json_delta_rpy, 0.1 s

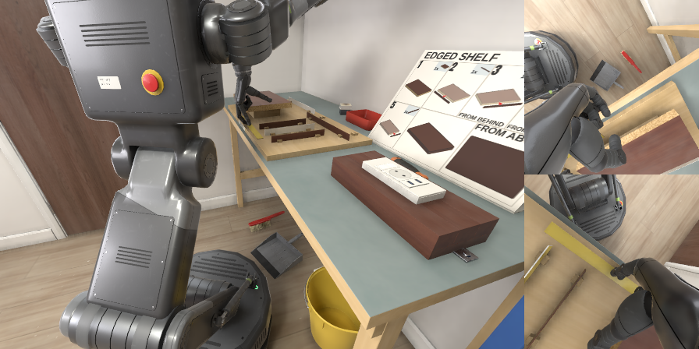R 349 -161 922, 33 -58 -75, -36 65 -66, 96, tips 15 -12 123, 24 104 125, 7 107 125, -10 40 66, -21 39 60. L 501 83 980, 50 -78 -38, 18 -33 93, 17, tips 17 -24 106, 17 -70 108, 7 -43 74, -10 -41 66, -22 -39 60. Base. Camera -518 -374 1147, 85 20 -49, 21 -98 -3

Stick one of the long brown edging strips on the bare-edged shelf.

{"right": {"middle": {"middle_x": -1.5, "middle_y": -1.1, "middle_z": 0.4}}}
